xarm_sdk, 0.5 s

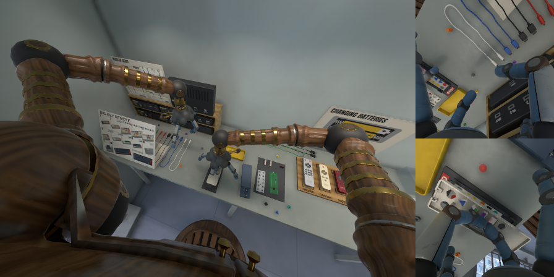R 477 103 80, 0 0 -100, -99 17 0, 0, tips 0 -9 162, 121 0 174, 0 9 162, -122 0 174. L 602 358 189, -1 0 -100, 1 100 0, 60, tips 0 40 171, 146 0 158, 0 -40 171, -147 0 157. Base. Head 20 52. Camera 107 29 838, 58 21 -79, 34 -94 0
right.set_servo_cartesian([477.2, 103.2, 79.8, 179.9, 0.3, -99.6])
right.set_gripper_position(0)
right.move_thumb(0.0, -9.2, 162.2)
right.move_index(121.3, -0.2, 173.8)
right.move_middle(0.1, 9.4, 161.9)
right.move_ring(-121.5, 0.1, 174.1)
left.set_servo_cartesian([602.5, 357.9, 188.9, 179.9, -0.5, 179.2])
left.set_gripper_position(260)
left.move_thumb(0.0, 40.0, 171.0)
left.move_index(145.7, 0.0, 157.7)
left.move_middle(0.0, -39.5, 170.6)
left.move_ring(-146.9, -0.2, 156.7)
base.move(0.0, 0.0, 0.0)
head.move(20.0, 51.6)

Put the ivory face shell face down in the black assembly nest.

right.set_servo_cartesian([477.0, 116.4, 78.8, 180.0, 0.5, -98.1])
right.move_thumb(0.0, -6.7, 160.4)
right.move_index(120.9, -0.2, 174.0)
right.move_middle(0.1, 5.6, 159.7)
right.move_ring(-121.3, 0.1, 174.2)
left.set_servo_cartesian([605.2, 358.2, 189.9, 179.8, -0.1, 179.6])
left.set_gripper_position(262)
left.move_thumb(0.0, 40.1, 170.8)
left.move_index(145.9, 0.0, 157.5)
left.move_middle(0.0, -39.4, 170.9)
left.move_ring(-158.3, 0.9, 141.8)
head.move(19.9, 51.6)
